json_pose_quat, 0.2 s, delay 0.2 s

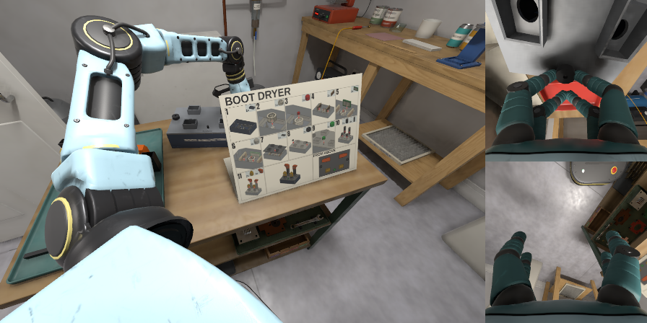R 381 -260 184, 0 0 -100, 0 100 0, 112, tips 19 -66 131, 19 66 131, -19 66 131, -19 -66 131. L 555 434 96, 21 -15 -97, 59 81 0, 20, tips 18 17 129, 19 -19 131, -19 -4 131, -19 6 130. Base. Head 42 48. Camera 111 53 472, 49 45 -74, 67 -74 0
{"right": {"position": [0.381, -0.260, 0.184], "rotation": [0.000, -0.001, -1.000, -0.001], "gripper": 0.112, "thumb": [0.019, -0.066, 0.131], "index": [0.019, 0.066, 0.131], "middle": [-0.019, 0.066, 0.131], "ring": [-0.019, -0.066, 0.131]}, "left": {"position": [0.555, 0.434, 0.096], "rotation": [0.124, 0.309, 0.942, -0.040], "gripper": 0.020, "thumb": [0.018, 0.017, 0.129], "index": [0.019, -0.019, 0.131], "middle": [-0.019, -0.004, 0.131], "ring": [-0.019, 0.006, 0.130]}, "base": [0.000, 0.000, 0.000], "head": [0.734, 0.839]}

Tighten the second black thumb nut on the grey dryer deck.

{"right": {"rotation": [0.001, -0.001, -1.000, -0.001]}, "left": {"position": [0.555, 0.433, 0.095], "rotation": [0.119, 0.378, 0.917, -0.051], "gripper": 0.005, "thumb": [0.018, -0.008, 0.117], "index": [0.019, 0.023, 0.104], "middle": [-0.019, 0.035, 0.098], "ring": [-0.019, -0.033, 0.098]}}
